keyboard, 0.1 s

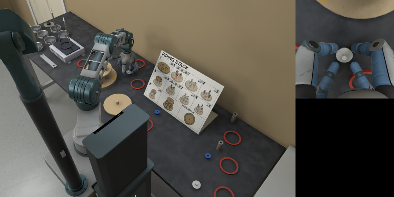R -127 1124 1269, 0 100 0, 37 0 93, 45, tips 0 -32 157, 32 0 157, 0 32 157, -32 0 157. Base. Camera 1907, 0 74 67, 100 0 0

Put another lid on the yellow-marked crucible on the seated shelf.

> x2 thumb 0 3 0 index -3 0 0 middle 0 -3 0 ring 2 0 0
